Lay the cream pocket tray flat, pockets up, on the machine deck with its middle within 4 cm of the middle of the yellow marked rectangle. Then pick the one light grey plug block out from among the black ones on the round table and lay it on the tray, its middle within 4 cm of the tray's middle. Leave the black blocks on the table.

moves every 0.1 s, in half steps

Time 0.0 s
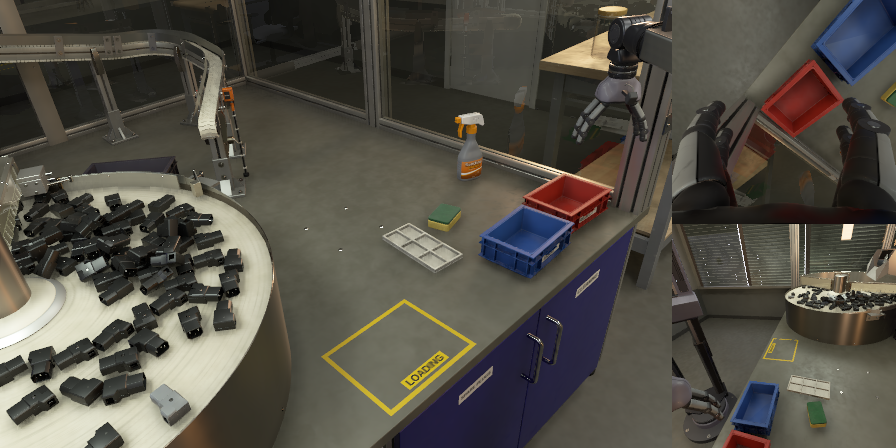C532 R660641549500600500400500508126t518426647i518574647m482574647r482426647e661579524

hold
R498500501
R488500502500498500500
R472500507500494500500
R452500509500492500500
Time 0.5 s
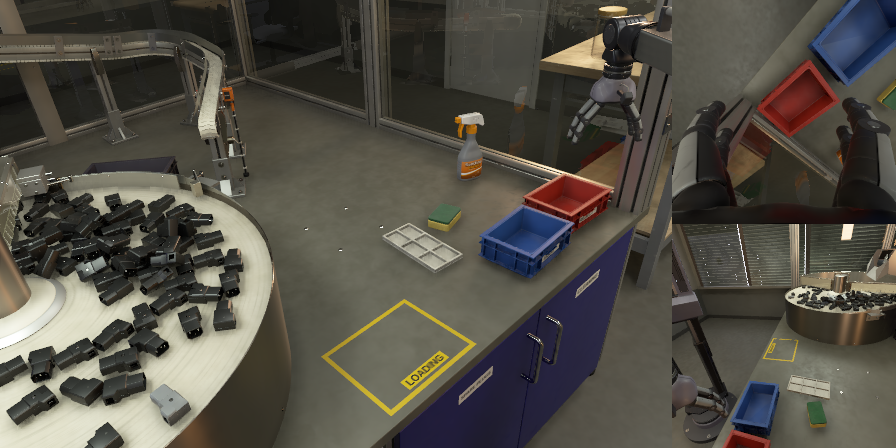C532 R656641550500600500400500505126t518426647i518574647m482574647r482426647e659579525

R435500511500488500500
R417500512500486500500
R400500515500482500500
R383500513500480500500
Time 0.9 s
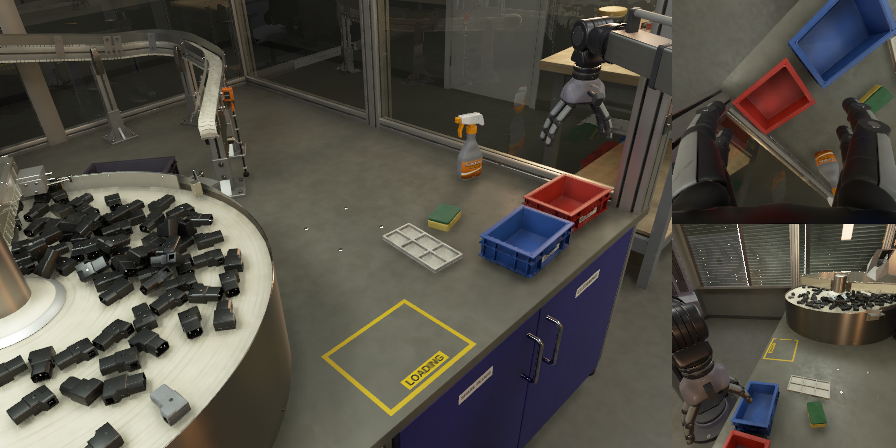C532 R638641553501600500400501494126t518426647i518574647m482574647r482426647e645579528

R368500510500476500500
R357500503501474502500
R349500498501474502500
R345500491500474500500
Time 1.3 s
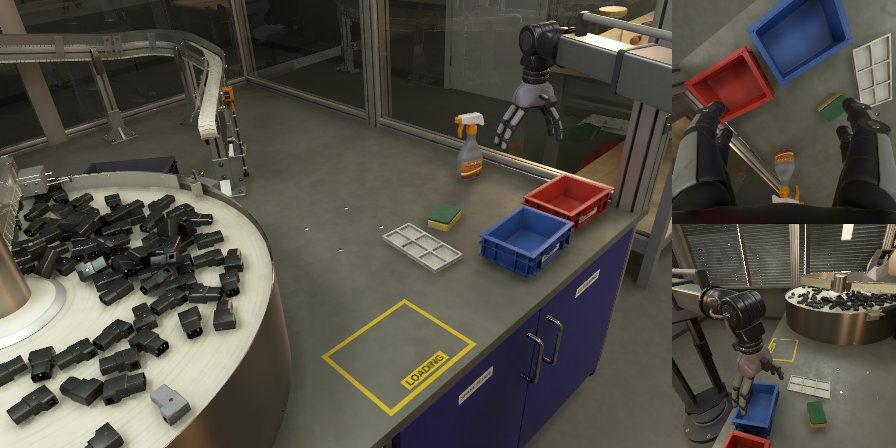C532 R608640554501600500403501476126t518426647i518574647m482574647r482426647e619579530

R343500486498474501500
R343500478499474503500
R350500475501476502500
R353500468501476502500
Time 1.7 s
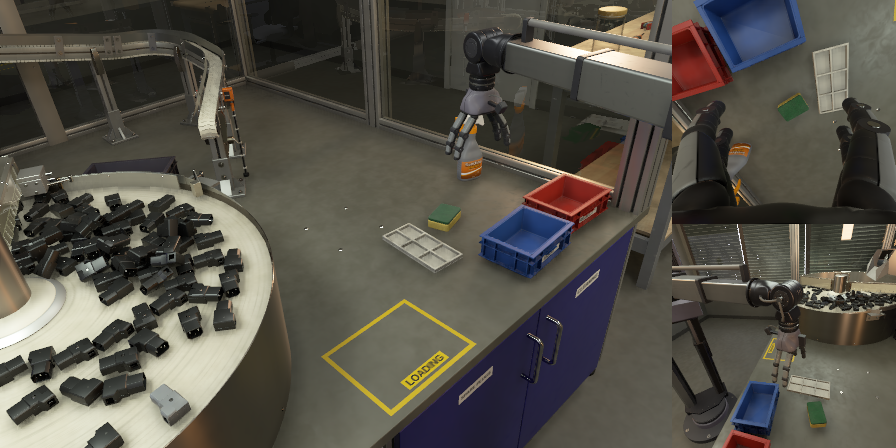C532 R576640549501600500409501459126t518426647i518574647m482574647r482426647e590579527

R363500465500476500500
R382500466498480501500
R399500468498484501500
R416500469499486503500
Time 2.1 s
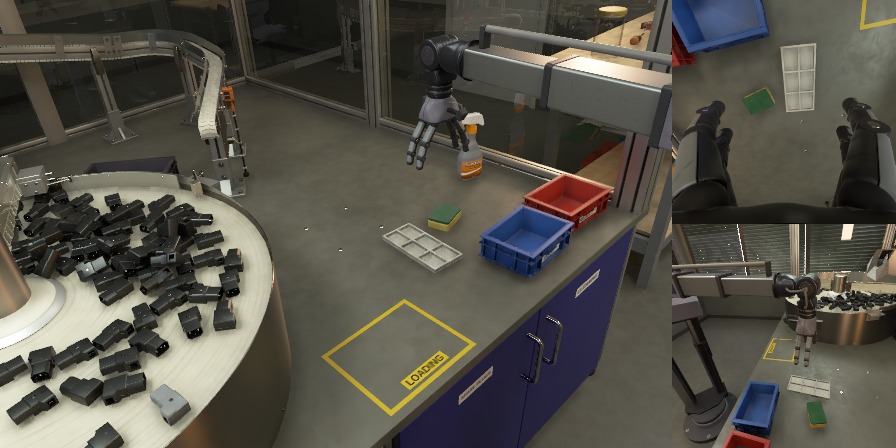C532 R552641542501600500416500446126t518426647i518574647m482574647r482426647e567579522

R435500475501488502500
R455500482500492500500
R474500490500496500500
hold
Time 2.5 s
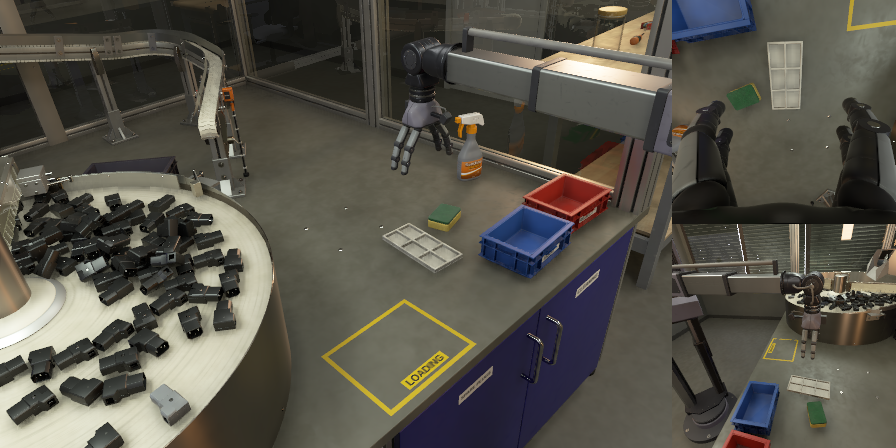C532 R543641539500600500418501442126t518426647i518574647m482574647r482426647e558579519

hold
hold
hold
hold
R500506500e500506500
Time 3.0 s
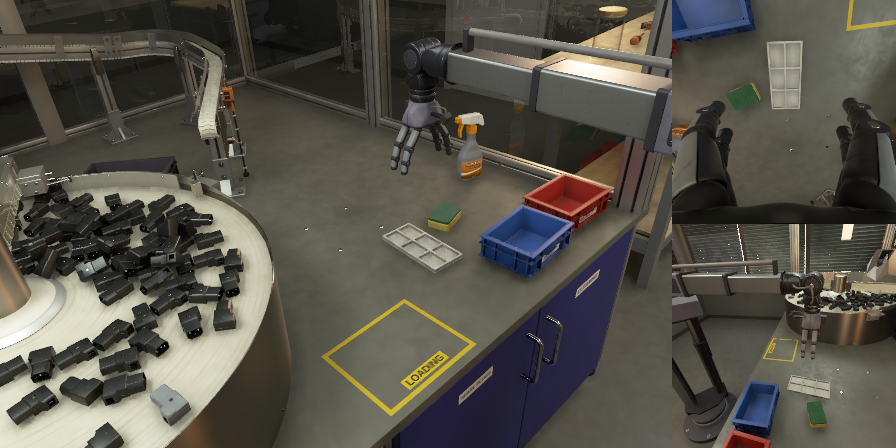C532 R543641539500600500418500442126t518426647i518574647m482574647r482426647e558579519

R500516500e500516500
R500528500e500528500
R500536500e500536500
R500546500e500542500
